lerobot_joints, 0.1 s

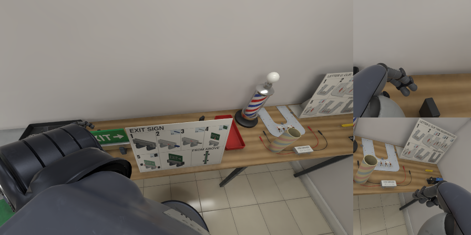R joints 3 94 7 124 77 -66 38, 459 -382 388, 0 0 -100, 100 0 0, 96, tips 15 -12 123, 21 106 124, 4 106 125, -13 107 122, -28 104 102. L joints -26 35 68 46 99 -74 -38, 182 682 61, 52 -54 -67, -72 -70 0, 53, tips 15 -13 124, 24 -82 125, 6 -82 125, -10 -40 66, -21 -39 59. Torso joints 780. Base. Head 34 52. Camera 112 42 725, 51 34 -79, 56 -83 0
{"right_j1.pos": 3.1, "right_j2.pos": 94.0, "right_j3.pos": 6.9, "right_j4.pos": 123.5, "right_j5.pos": 77.1, "right_j6.pos": -65.8, "right_j7.pos": 37.7, "right_grip.pos": 100, "right_thumb_x.pos": 15.0, "right_thumb_y.pos": -12.0, "right_thumb_z.pos": 123.1, "right_index_x.pos": 21.1, "right_index_y.pos": 105.6, "right_index_z.pos": 124.2, "right_middle_x.pos": 4.0, "right_middle_y.pos": 106.2, "right_middle_z.pos": 125.3, "right_ring_x.pos": -12.5, "right_ring_y.pos": 106.7, "right_ring_z.pos": 121.6, "right_little_x.pos": -28.1, "right_little_y.pos": 104.4, "right_little_z.pos": 102.2, "left_j1.pos": -26.0, "left_j2.pos": 35.0, "left_j3.pos": 68.1, "left_j4.pos": 46.1, "left_j5.pos": 99.0, "left_j6.pos": -73.7, "left_j7.pos": -37.6, "left_grip.pos": 56, "left_thumb_x.pos": 14.9, "left_thumb_y.pos": -13.4, "left_thumb_z.pos": 124.2, "left_index_x.pos": 23.6, "left_index_y.pos": -81.7, "left_index_z.pos": 125.3, "left_middle_x.pos": 6.0, "left_middle_y.pos": -81.7, "left_middle_z.pos": 125.3, "left_ring_x.pos": -9.8, "left_ring_y.pos": -40.1, "left_ring_z.pos": 66.3, "left_little_x.pos": -21.3, "left_little_y.pos": -39.2, "left_little_z.pos": 59.3, "t1.pos": 780.4, "forward.pos": 0.0, "left.pos": 0.0, "turn_left.pos": 0.0, "pan.pos": 33.9, "tilt.pos": 52.0}

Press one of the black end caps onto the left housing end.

{"right_j1.pos": 3.1, "right_j2.pos": 94.0, "right_j3.pos": 6.9, "right_j4.pos": 123.5, "right_j5.pos": 77.1, "right_j6.pos": -65.7, "right_j7.pos": 37.8, "right_grip.pos": 100, "right_thumb_x.pos": 14.9, "right_thumb_y.pos": -11.9, "right_thumb_z.pos": 123.1, "right_index_x.pos": 21.1, "right_index_y.pos": 105.6, "right_index_z.pos": 124.3, "right_middle_x.pos": 3.9, "right_middle_y.pos": 106.2, "right_middle_z.pos": 125.3, "right_ring_x.pos": -12.6, "right_ring_y.pos": 106.7, "right_ring_z.pos": 121.6, "right_little_x.pos": -28.2, "right_little_y.pos": 104.3, "right_little_z.pos": 102.2, "left_j1.pos": -24.4, "left_j2.pos": 32.9, "left_j3.pos": 66.6, "left_j4.pos": 47.6, "left_j5.pos": 98.0, "left_j6.pos": -71.8, "left_j7.pos": -37.8, "left_grip.pos": 47, "left_thumb_x.pos": 15.4, "left_thumb_y.pos": -21.2, "left_thumb_z.pos": 123.7, "left_index_x.pos": 23.7, "left_index_y.pos": -77.4, "left_index_z.pos": 125.3, "left_middle_x.pos": 6.0, "left_middle_y.pos": -77.5, "left_middle_z.pos": 124.8, "left_ring_x.pos": -9.9, "left_ring_y.pos": -40.1, "left_ring_z.pos": 64.8, "left_little_x.pos": -20.6, "left_little_y.pos": -39.2, "left_little_z.pos": 58.8, "t1.pos": 780.4, "forward.pos": 0.0, "left.pos": 0.0, "turn_left.pos": 0.0, "pan.pos": 33.9, "tilt.pos": 52.0}
